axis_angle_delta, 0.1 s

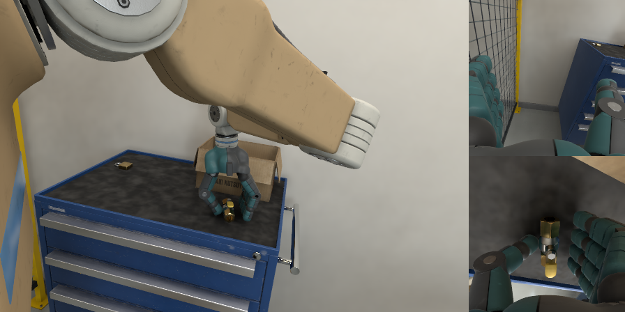R 333 -588 990, -6 -8 -100, -42 -90 10, 52, tips 0 -27 181, 43 50 184, 14 50 184, -14 50 184, -43 50 184. L 563 334 996, 70 -71 -7, -69 -70 18, 156, tips 0 97 180, 43 -93 183, 14 -93 183, -14 -93 183, -43 -93 183. Camera -247 -195 1381, 78 -54 -32, -53 -84 11

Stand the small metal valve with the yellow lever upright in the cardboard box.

right position: 0.0 0.0 0.0; rotation: -0.90 0.42 -0.09 0.1; gripper: 4.4; thumb: 0.0 0.0 0.0; index: 0.0 -1.0 0.0; middle: 0.0 -1.0 0.0; ring: 0.0 -1.0 0.0; little: 0.0 -1.0 0.0
left position: 0.0 0.0 0.0; rotation: -0.77 -0.63 0.11 0.1
